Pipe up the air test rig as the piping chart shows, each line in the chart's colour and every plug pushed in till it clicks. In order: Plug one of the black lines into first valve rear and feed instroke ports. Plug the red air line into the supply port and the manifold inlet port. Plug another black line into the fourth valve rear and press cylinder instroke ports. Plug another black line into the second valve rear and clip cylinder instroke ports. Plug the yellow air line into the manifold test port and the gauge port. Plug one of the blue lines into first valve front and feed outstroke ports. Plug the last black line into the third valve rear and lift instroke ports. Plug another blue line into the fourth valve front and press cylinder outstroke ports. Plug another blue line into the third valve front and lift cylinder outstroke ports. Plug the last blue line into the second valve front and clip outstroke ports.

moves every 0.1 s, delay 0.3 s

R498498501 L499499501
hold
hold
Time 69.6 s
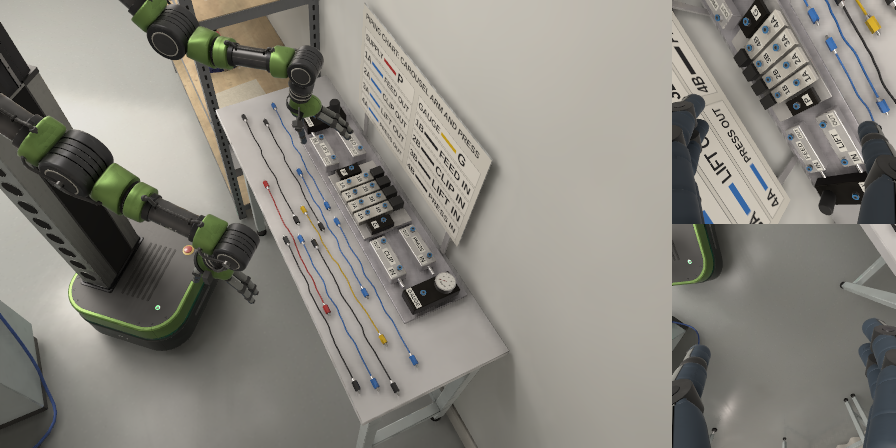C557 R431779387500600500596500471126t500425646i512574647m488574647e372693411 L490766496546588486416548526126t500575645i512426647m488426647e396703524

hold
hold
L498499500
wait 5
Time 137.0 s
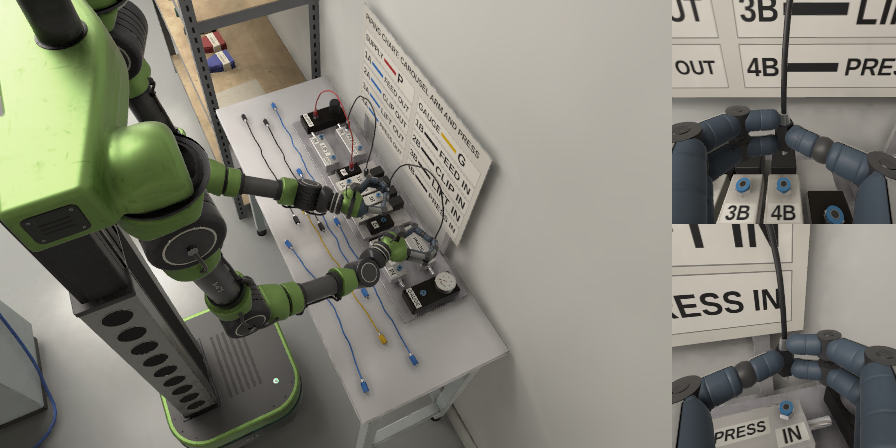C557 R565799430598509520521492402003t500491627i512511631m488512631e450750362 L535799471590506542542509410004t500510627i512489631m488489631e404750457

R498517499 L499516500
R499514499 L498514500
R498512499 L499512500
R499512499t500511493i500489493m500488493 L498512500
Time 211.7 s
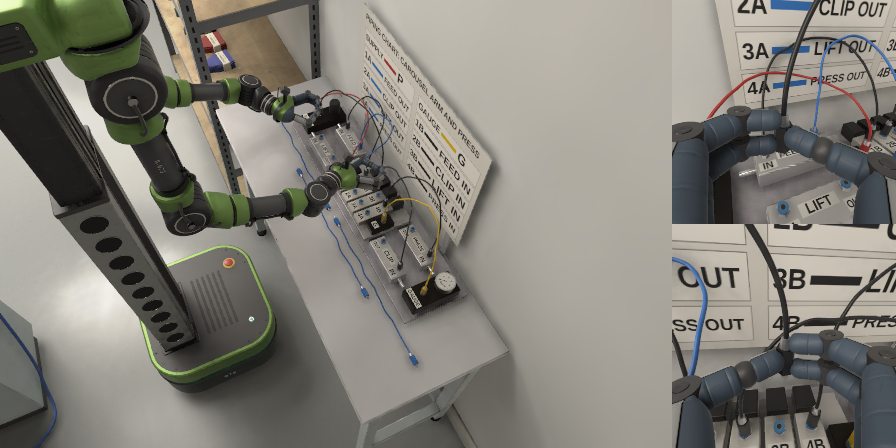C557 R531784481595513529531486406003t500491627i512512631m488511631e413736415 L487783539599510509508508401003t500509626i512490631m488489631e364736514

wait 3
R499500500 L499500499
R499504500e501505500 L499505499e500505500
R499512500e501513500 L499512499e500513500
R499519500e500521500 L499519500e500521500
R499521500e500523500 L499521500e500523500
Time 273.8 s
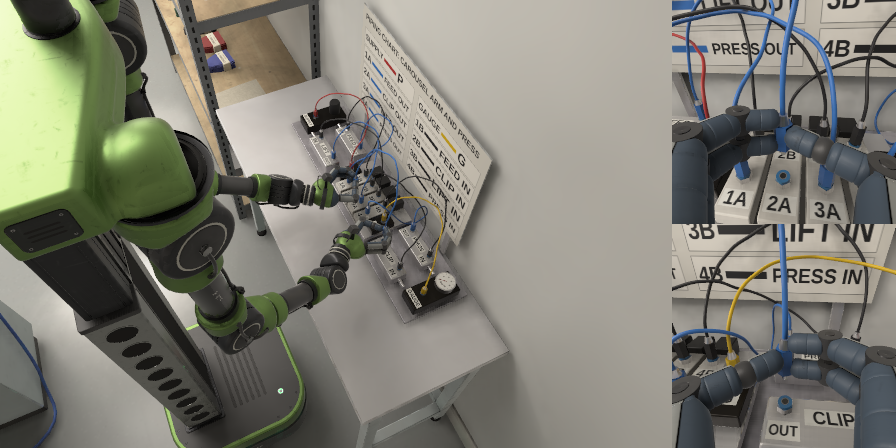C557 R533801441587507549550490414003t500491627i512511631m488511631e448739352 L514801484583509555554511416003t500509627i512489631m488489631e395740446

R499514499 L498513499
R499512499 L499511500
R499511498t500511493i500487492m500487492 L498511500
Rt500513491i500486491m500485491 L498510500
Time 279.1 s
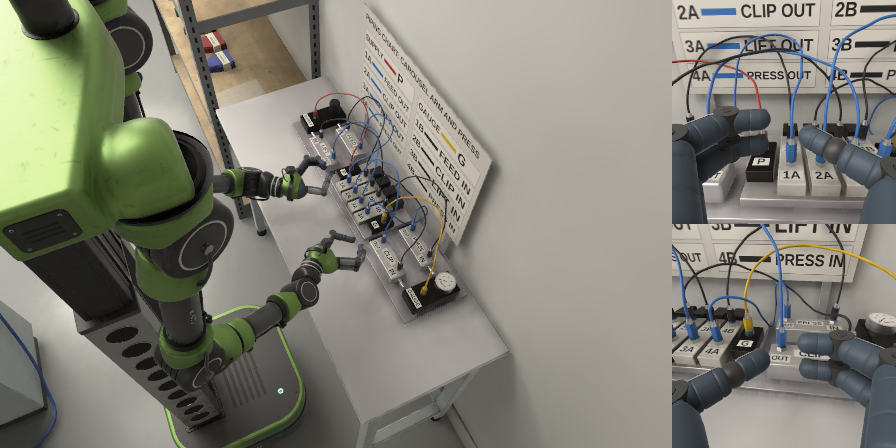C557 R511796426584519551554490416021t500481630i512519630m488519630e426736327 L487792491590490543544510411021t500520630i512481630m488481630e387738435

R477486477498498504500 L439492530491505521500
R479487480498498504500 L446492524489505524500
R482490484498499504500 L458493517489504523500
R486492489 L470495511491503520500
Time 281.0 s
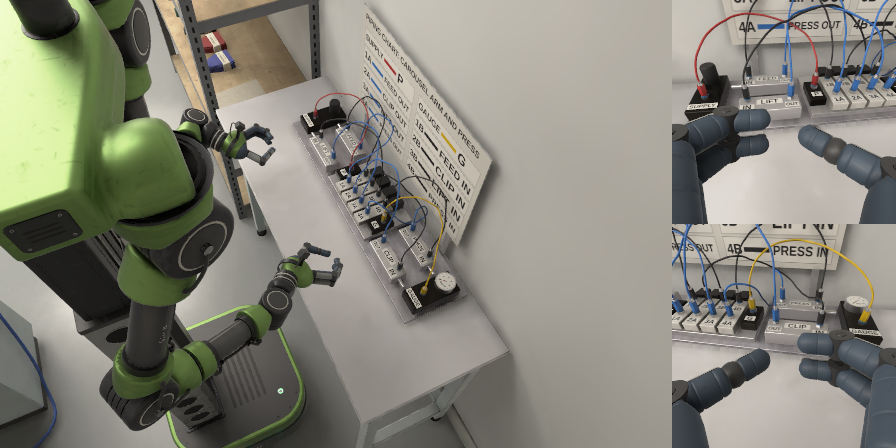C557 R497788412580531552557491418021t500481630i512519630m488519630e413728312 L452788507591531529527508404021t500520630i512481630m488481630e396738428

hold
hold
hold
hold
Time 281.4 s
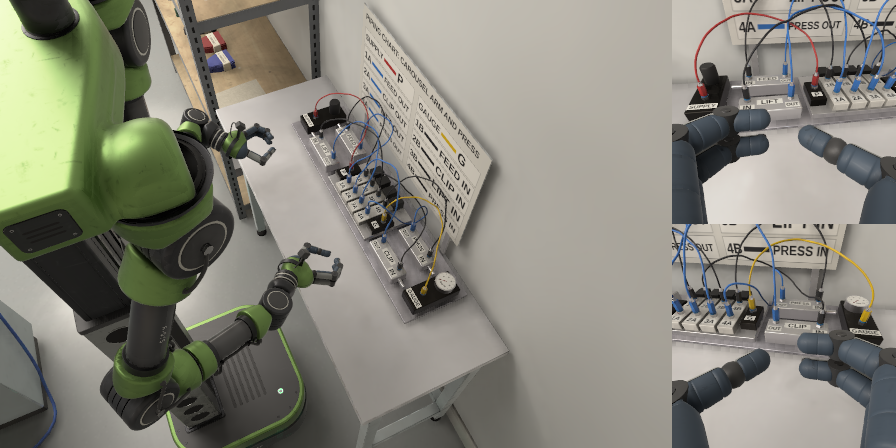C557 R497788412580531552557491418021t500481630i512519630m488519630e413728312 L452788507591531529527508404021t500520630i512481630m488481630e396738428

hold
hold
hold
hold
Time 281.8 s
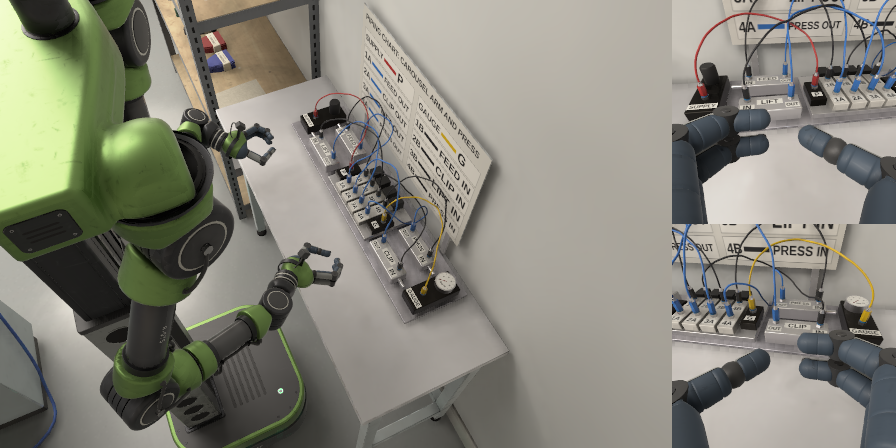C557 R497788412580531552557491418021t500481630i512519630m488519630e413728312 L452788507591531529527508404021t500520630i512481630m488481630e396738428

done
